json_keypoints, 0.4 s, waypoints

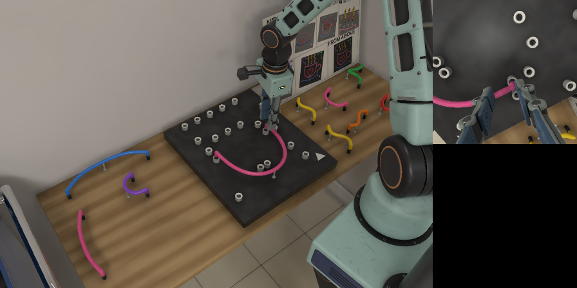R 454 -134 867, 0 0 -100, 92 -39 0, 35. Base. Camera -51 547 1695, 48 -46 -75, -69 -72 0
{"arm": {"points": [453.7, -133.3, 986.5, 429.1, -122.9, 866.4, 479.2, -144.5, 866.6]}, "base": [0.0, 0.0, 0.000]}

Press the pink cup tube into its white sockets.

{"arm": {"points": [443.1, -116.3, 986.5, 414.3, -92.8, 866.5, 471.9, -139.8, 866.5]}, "base": [0.1, 0.0, 0.000]}
